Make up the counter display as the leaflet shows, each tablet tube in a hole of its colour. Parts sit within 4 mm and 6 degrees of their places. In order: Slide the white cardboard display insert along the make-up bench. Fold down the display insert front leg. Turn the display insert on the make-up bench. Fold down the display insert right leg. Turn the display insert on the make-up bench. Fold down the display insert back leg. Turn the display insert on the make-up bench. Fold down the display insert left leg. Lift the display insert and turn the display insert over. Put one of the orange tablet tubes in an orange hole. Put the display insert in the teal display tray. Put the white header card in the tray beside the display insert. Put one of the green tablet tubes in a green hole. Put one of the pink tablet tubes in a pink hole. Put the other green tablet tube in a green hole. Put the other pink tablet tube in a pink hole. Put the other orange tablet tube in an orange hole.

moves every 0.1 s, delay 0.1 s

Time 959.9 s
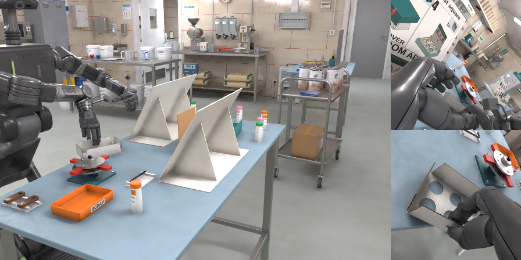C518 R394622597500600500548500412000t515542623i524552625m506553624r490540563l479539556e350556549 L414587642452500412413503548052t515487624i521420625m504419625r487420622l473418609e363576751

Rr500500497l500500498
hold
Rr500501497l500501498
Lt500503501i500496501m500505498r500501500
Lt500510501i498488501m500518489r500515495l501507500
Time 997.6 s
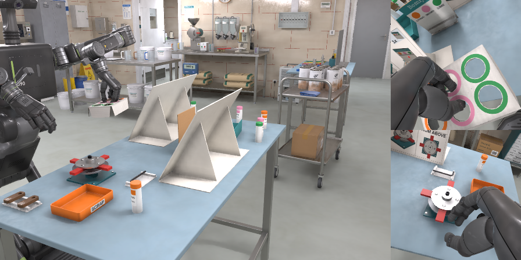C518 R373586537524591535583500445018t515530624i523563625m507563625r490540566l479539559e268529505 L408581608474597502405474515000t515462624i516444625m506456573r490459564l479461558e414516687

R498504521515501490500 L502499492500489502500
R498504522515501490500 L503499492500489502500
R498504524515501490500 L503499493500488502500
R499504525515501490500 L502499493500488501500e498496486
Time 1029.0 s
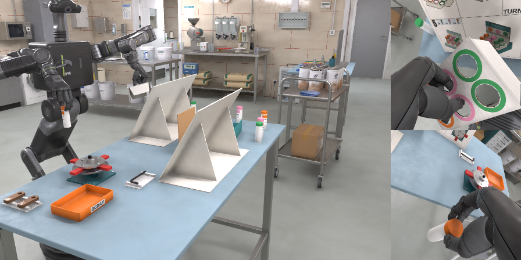C518 R365584609500600500574500433023t515527624i524564625m507566625r490543556l478542551e270553600 L428581695468594492409467474000t515458623i516446625m507456565r490457557l478459553e432516766

B493572492
B493572491
B494571491
B494569492
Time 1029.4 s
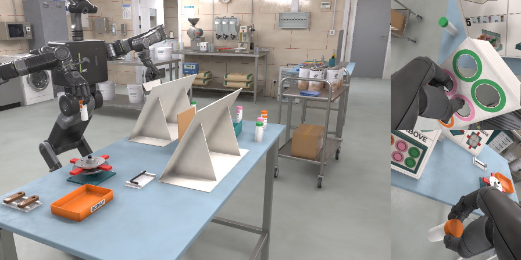C518 R376584637500600500572500431023t515527624i524564625m507566625r490543556l478542551e280553630 L441581721468594493409467476000t515458623i516446625m507456565r490457557l478459553e447516791

B493567492
B493566492
B494564492
B494561493
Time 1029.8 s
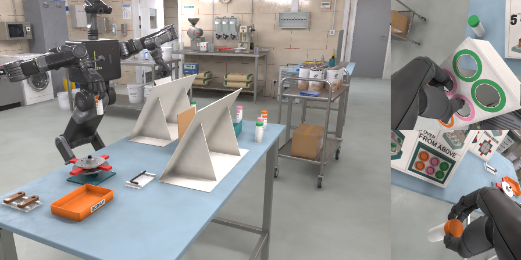C518 R387584662500600500571500429023t515527624i524564625m507566625r490543556l478542551e291553658 L454581745467594494408467479000t515458623i516446625m507456565r490457557l478459553e462516815

B494558493
B495555493
B495551494
B495548494
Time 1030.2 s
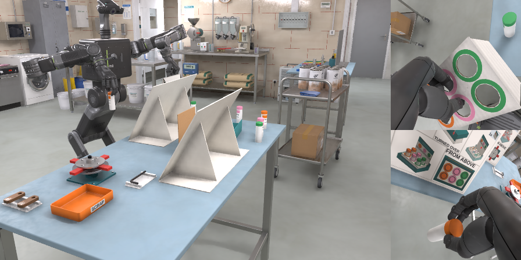C518 R397584684500600500569500428023t515527624i524564625m506566625r490543556l478542551e301553682 L465581765467594494408467481000t515458623i516446625m507456565r490457557l478459553e475516835

B496543495
B496540495
B497534496
B497530496
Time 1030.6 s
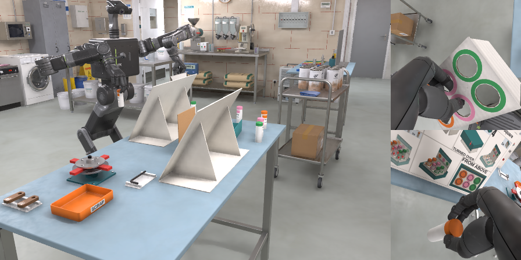C518 R404584700500600500568500427023t515527624i524564625m507566625r490543556l478542551e309553700 L474581780467594495407467482000t515458623i516446625m507456565r490457557l478459553e486516851

B498524497
B498519498
B498514499
B499509499
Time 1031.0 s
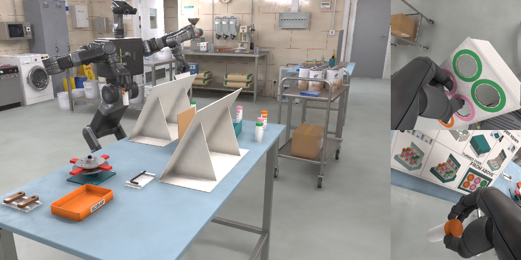C518 R409584708500600500567500426023t515527624i524564625m507566625r490543556l478542551e314553711 L479581788467594495407467483000t515458623i516446625m507456565r490457557l478459553e492516859

hold
B501504496
B504509490
B507517483
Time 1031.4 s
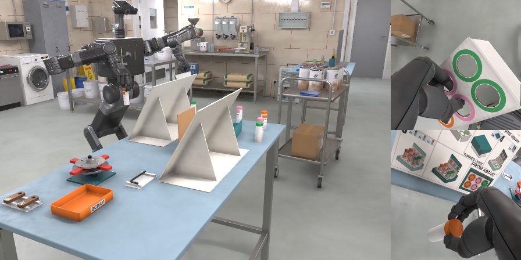C518 R409584709500600500567500425023t515527624i524564625m506566625r490543556l478542551e315553713 L480581788467594496407467484000t515458623i516446625m507456565r490457557l478459553e494516861

B510524475
B513531468
B515538462
B518544455
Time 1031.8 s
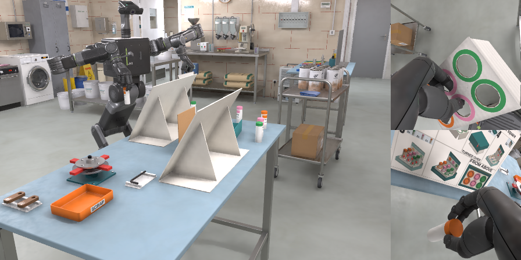C518 R409584714500600500560500420023t515527624i524564625m507566625r490543556l478542551e316553723 L487581787467594498406467491000t515458623i516446625m507456565r490457557l478459553e505516859

B521547450
B523552446
B525557441
B526559438
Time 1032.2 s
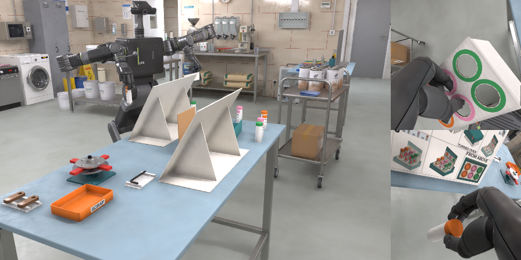C518 R411584722500600500547500412023t515527624i524564625m506566625r490543556l478542551e320553745 L499581781467594503406467507000t515458623i516446625m507456565r490457557l478459553e527516850

B528561436
B529563433
B529564432
B529564433
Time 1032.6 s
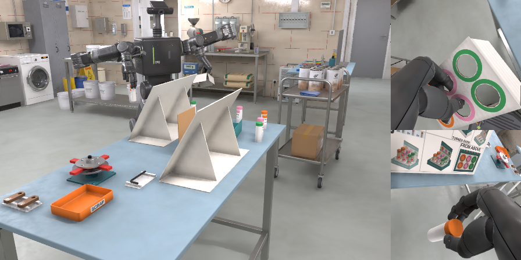C518 R415584731500600500528500404023t515527624i524564625m506566625r490543556l478542551e330553772 L514581772468594510409467525000t515458623i516446625m507456565r490457557l478459553e554516834

B528563435
Rm500491496 B528561436
B527558438
B524555442
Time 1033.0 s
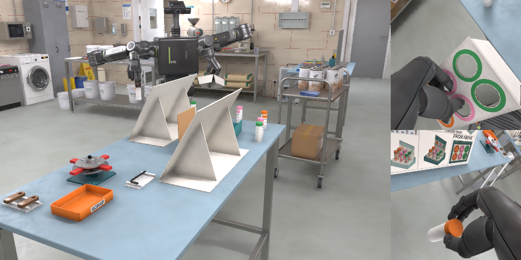C518 R422584740500600500508500400023t516527624i524564625m507566625r490543556l478542551e346553797 L526581760471594516416467543000t515458623i516446625m507456565r490457557l478459553e578516812

B522552446
Rt501517495 B521547451
B518542456
B515536463
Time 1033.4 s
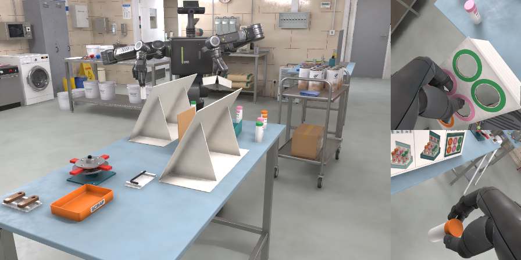C518 R428584745500600500492500400023t515527624i524564625m507566625r490543556l478542551e363553814 L534581748474594521424467556000t515458623i516446625m507456565r490457557l478459553e594516790

B513530469
B509523476
B506516484
B503509491
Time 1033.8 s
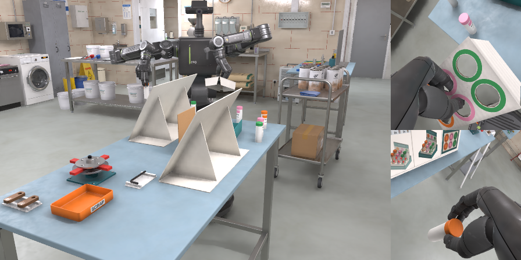C518 R431584747500600500484500401023t516527624i524564625m507566625r490543556l478542551e374553823 L538582741476594523429466562000t515458623i516446625m507456565r490457557l478459553e602516776

hold
hold
hold
hold
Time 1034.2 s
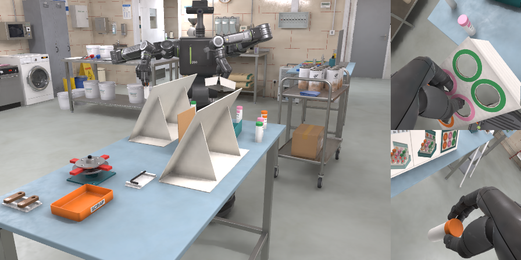C518 R431584748500600500483500402023t516527624i524564625m507566625r490543556l478542551e376553825 L537581741476594523430467563000t515458623i516446625m507456565r490457557l478459553e603516774

hold
hold
hold
hold
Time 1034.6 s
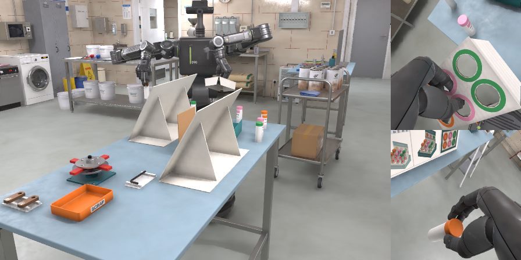C518 R431584748500600500483500402023t516527624i524564625m507566625r490543556l478542551e376553825 L537581741476594523430467563000t515458623i516446625m507456565r490457557l478459553e603516774

hold
B501501499
B503506495
B505514488
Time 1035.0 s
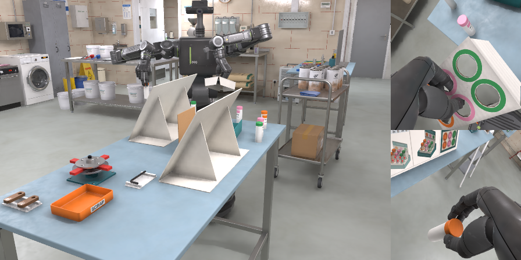C518 R431584748500600500482500402023t516527624i524564625m507566625r490543556l478542551e376553825 L537581740476594523430467563000t515458623i516446625m507456565r490457557l478459553e603516774

B508521481
B512528476
B516536470
B518541464
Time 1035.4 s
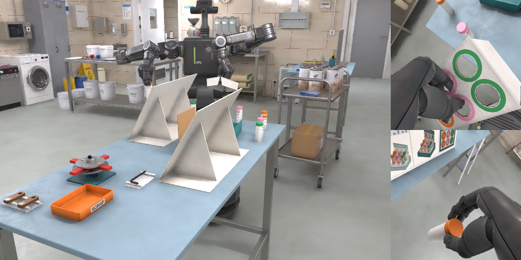C518 R436584749500600500476500403023t516527624i524564625m507566625r490543556l478542551e384553828 L541581735478594524434467567000t515458623i516446625m507456565r490457557l478459553e608516766

B521546459
B523551455
B525556451
B527558449
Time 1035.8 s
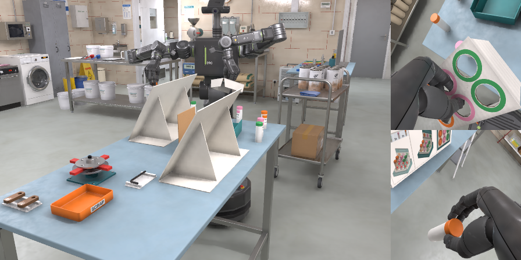C518 R444584750500600500464500407023t516527624i524564625m507566625r490543556l478542551e403553834 L547581722481594527443467576000t515458623i516446625m507456565r490457557l478459553e617516745

R502499499 B528561447
Rt502517495 B529563444
B529562444
B530563444
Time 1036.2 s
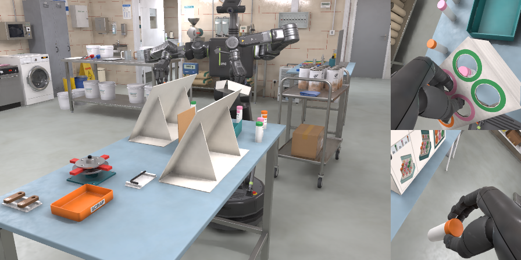C518 R457584749500600500449500414023t516527624i524564625m507566625r490543556l478542551e429553839 L553581705486594530457467584000t515458623i516446625m507456565r490457557l478459553e626516717

B529562446
B528561446
B526557449
B524554453
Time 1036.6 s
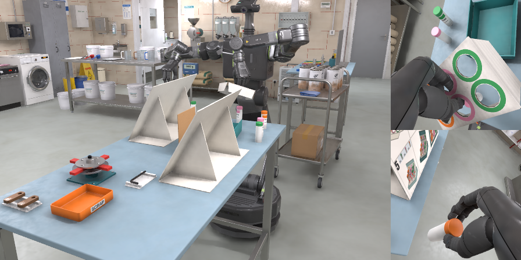C518 R468584746500600500435500424023t516527624i524565625m507566625r490543556l478542551e456553840 L556581686491594532471467590000t515458623i516446625m507456565r490457557l478459553e629516686

B523550456
B520545461
B517539466
B514533471
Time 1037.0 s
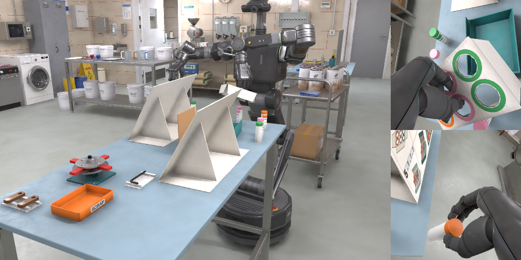C518 R476584742500600500426500433023t516528624i524565625m507566625r490543556l478542551e477553838 L556581672495594533483467593000t515458623i516446625m507456565r490457557l478459553e628516661

B511526477
B508519484
B505511490
hold
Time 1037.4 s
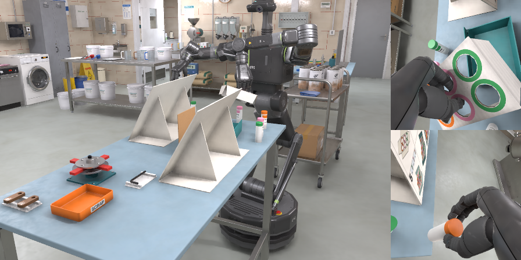C518 R480584740500600500422500438023t516528624i524565625m507566625r490543556l478542551e489553835 L555581665497594533489466594000t515458623i516446625m507456565r490457557l478459553e626516648

hold
hold
hold
hold
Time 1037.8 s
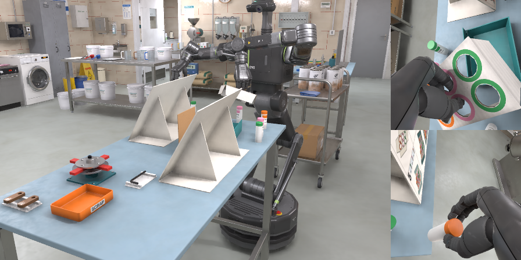C518 R480584741500600500422500438023t516528624i524565625m507566625r490543556l478542551e490553835 L554581666497594533489467594000t515458623i516446625m507456565r490457557l478459553e626516647

hold
hold
hold
hold
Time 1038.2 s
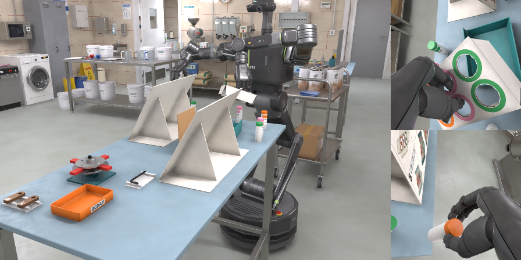C518 R480584741500600500422500438023t516528624i524565625m507566625r490543556l478542551e490553834 L554581665497594533489467594000t515458623i516446625m507456565r490457557l478459553e626516647

L501499498501498500500
L500499496502495500500
L499499493503492499500
L497499491503490499500
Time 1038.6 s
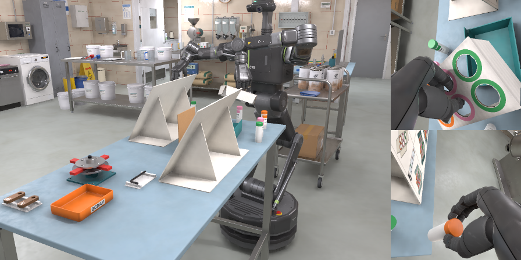C518 R480584741500600500422500438023t516528624i524565625m507566625r490543556l478542551e490553835 L554581664496594535485465593000t515458623i516446625m507456565r490457557l478459553e626516647

L497500491504490499500
L497500491504489499500
L497501491504489499500
L497501491504489499500
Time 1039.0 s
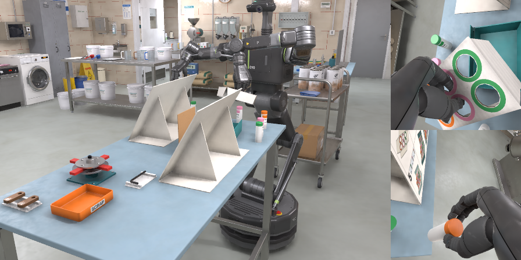C518 R480584741500600500422500438023t516528624i524565625m507566625r490543556l478542551e490553835 L552581661493592539471461587000t515458623i516446625m507456565r490457557l478459553e624517647

L497501491504489499500
L496500492504489499500
L495500492504489499500
L495500492504489499500
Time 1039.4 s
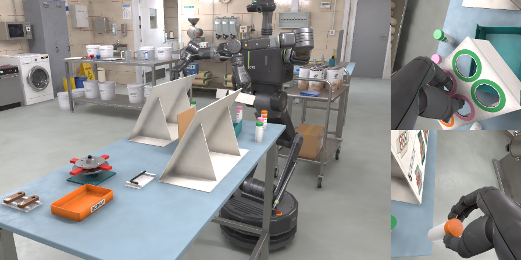C518 R480584741500600500422500438023t516528624i524565625m507566625r490543556l478542551e490553835 L550582658488590543458457579000t515458623i516446625m507456565r490457557l478459553e622519647

L496501492503489499500
L496501493503490499500
L496501492504490499500
L495501492504489499500
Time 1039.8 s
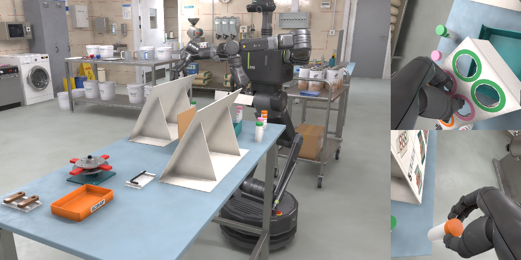C518 R480584741500600500422500438023t516528624i524565625m507566625r490543556l478542551e490553835 L547583655483588545446454570000t515458623i516446625m507456565r490457557l478459553e620521647

L495502492504489498500
L495502493504489498500e491502503
Rt500517495m499490497 L495502494504489499500
L495502494504489499500
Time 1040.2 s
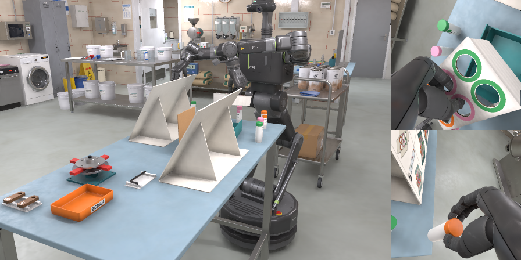C518 R480584741500600500422500438023t516528624i524565625m507566625r490543556l478542551e490553835 L545584652478586547434452558000t515458623i516446625m507456565r490457557l478459553e616523648

R502498500 L495503494504489499500
L494505494504489499500
L494508494504489499500
L494511494504489499500
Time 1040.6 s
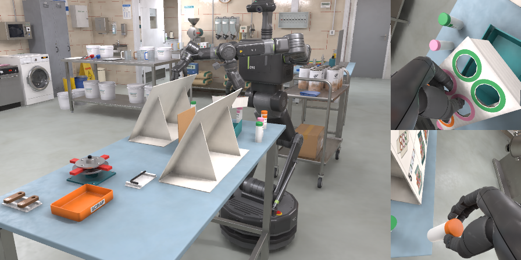C518 R480584741500600500422500438023t515528624i524565625m506566626r490543556l478542551e490553834 L542585649472583548426450544000t515458623i516446625m507456565r490457557l478459553e613525648

L494514494504489499500
L493516494504489499500
L493518494503489499500
L492519495503489499500
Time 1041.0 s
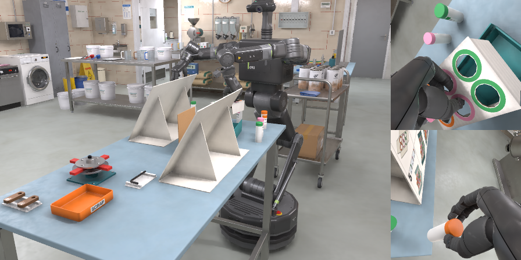C518 R480584741500600500422500438023t515528624i524565625m506566626r490543556l478542551e490553834 L538592647467581548419449530000t515458623i516446625m507456565r490457557l478459553e609530649

L493520495503490499500
L493520496504490499500
L494516497503492500500
L496511497502494500500
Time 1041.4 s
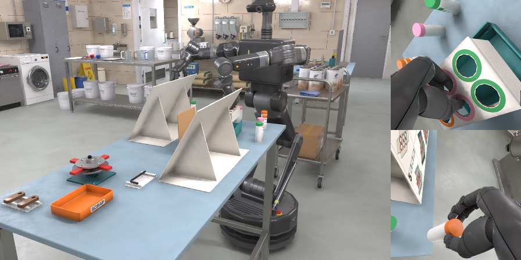C518 R480584741500600500422500438023t515528624i524565625m506566626r490543556l478542551e490553834 L534600645461579547415450515000t515458623i516446625m507456565r490457557l478459553e605537651

L499505498
hold
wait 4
L502499499
hold
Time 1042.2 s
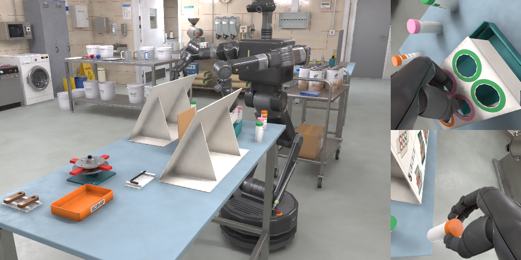C518 R480584741500600500422500438023t515528624i524565625m506566626r490543556l478542551e490553834 L533602644460579546414450512000t515458623i516446625m507456565r490457557l478459553e603540651

hold
hold
L501501501
L501504501
L501508501
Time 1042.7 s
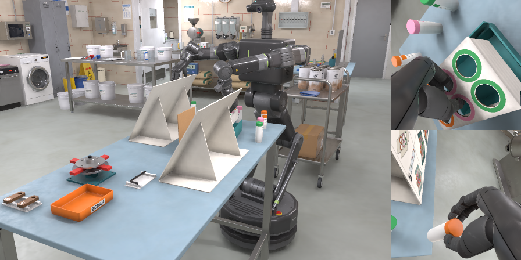C518 R480584741500600500422500438023t515528624i524565625m506566626r490543556l478542551e490553834 L533602644460579546414450512000t515458623i516446625m507456565r490457557l478459553e603540651

L502511501e498503501
L502512501
L501511501
L501512501
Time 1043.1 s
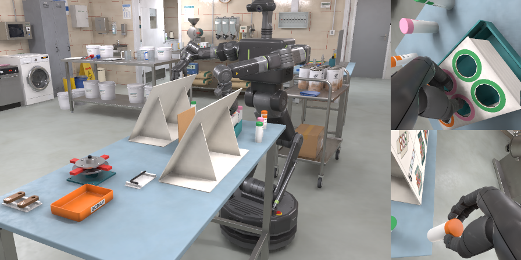C518 R480584741500600500422500438023t515528624i524565625m506566626r490543556l478542551e490552835 L534607645460579546414450512000t515458623i516446625m507456565r490457557l478459553e603541652

L501512500
L502512500
L502511500
L501509501
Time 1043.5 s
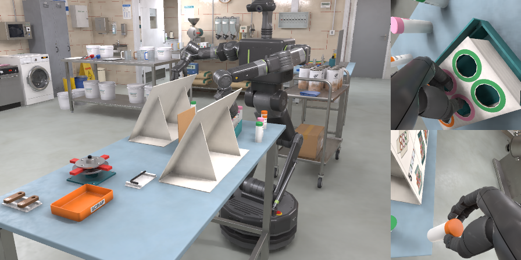C518 R480584741500600500422500438023t515528624i524565625m506566626r490543556l478542551e490552835 L534612645460579546414450512000t515458623i516446625m507456565r490457557l478459553e602544652

L501507501
L501505500
L501505500
L501505500
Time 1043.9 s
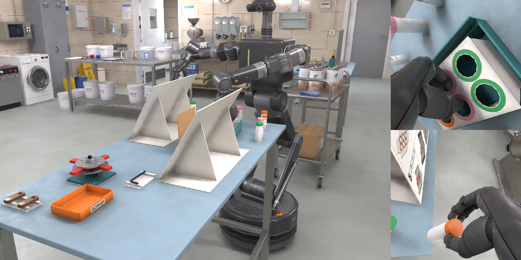C518 R480584741500600500422500438023t515528624i524565625m506566626r490543556l478542551e490552835 L533615645460579546414450512000t515458623i516446625m507456565r490457557l478459553e602546652

L501505500
L501503500
L501503500
L502502500
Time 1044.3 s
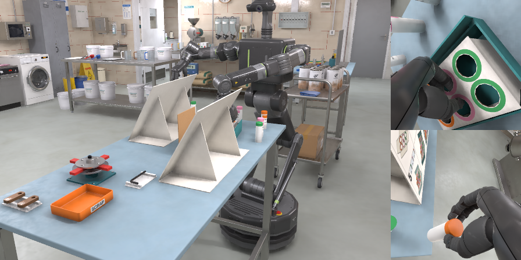C518 R480584741500600500422500438023t515528624i524565625m506566626r490543556l478542551e490552835 L533618645460579546414450512000t515458623i516446625m507456565r490457557l478459553e601548653

L502502500
Lt501494498i501505498
L502500500t501493498i501506498l501500499
Lt501491497i501508497m500499499r500500499
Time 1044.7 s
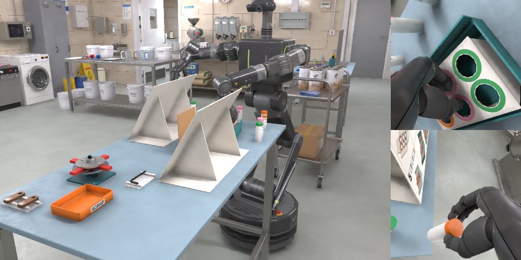C518 R480584741500600500422500438023t515528624i524565625m506566626r490543556l478542551e490552835 L533619645460579546414450512000t515458623i517447625m507456565r490457557l478459553e601548653

hold
Lm500499498l500499499
L501499500t501495499i501504499m500500499
Lm500500501
L501500500r500500501l500501501
hold
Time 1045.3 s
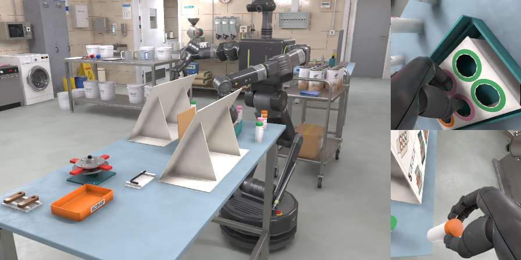C518 R480584741500600500422500438023t515528624i524565625m506566626r490543556l478542551e490552835 L533619645460579546414450512000t515458624i517446625m507455564r490458557l478458551e601548653

L501501500t501494498i501506498
Lt501492497i501507497
L501500501499500499500t501491497i501509497m500500499r500500499l501499499
L500499501496500498500i501508497
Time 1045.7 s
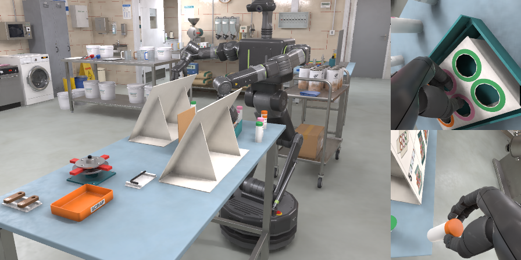C518 R480584741500600500422500438023t515528624i524565625m506566626r490543556l478542551e490552835 L533619645460579546414450512000t515458624i517447625m507455564r490458558l478459552e601549653

L500500501494501496500l500499499
L499499501492501494500t501493498i501506498m500500499r499499499
L499500501491501493500t501495498i501504498m499500500
L500500501490502493500m500500501r500500501l501501501
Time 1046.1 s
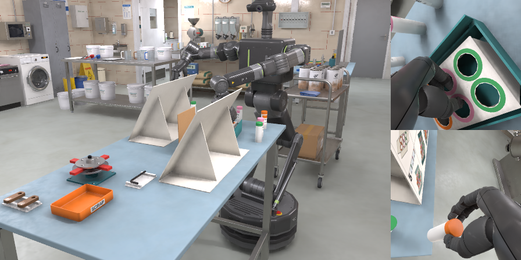C518 R480584741500600500422500438023t515528624i524565625m506566626r490543556l478542551e490552835 L533619645466585539411457517000t515458624i517447625m507455563r490457556l478458551e598548655

L500500501490502492500
L501499500490502492500i500505499
L501499500490501492500e484495512
L501499501490501492500m500501501
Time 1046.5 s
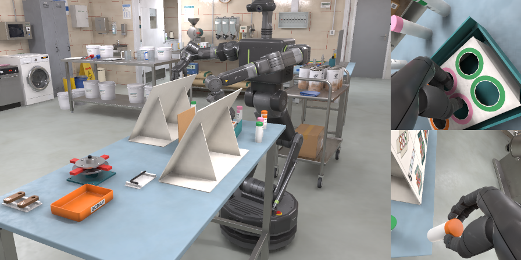C518 R480584741500600500422500438023t515528624i524565625m506566626r490543556l478542551e490552835 L533620645476593528408469524000t515458624i517446625m507455564r490457557l479459552e593547659

L501499501490501493500
L501498501492502494500
L502498500494501496500
hold
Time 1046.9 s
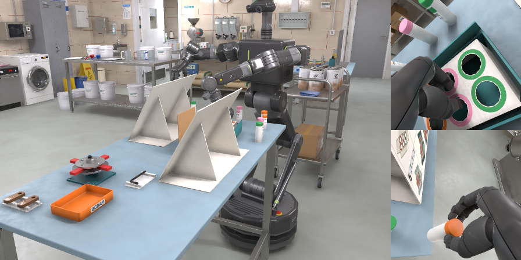C518 R480584741500600500422500438023t515528624i524565625m506566626r490543556l478542551e489553834 L533620644485598516406481529000t515458624i516447625m507456565r490457557l479459552e588545663

L502499500499500499500
hold
hold
L501499500
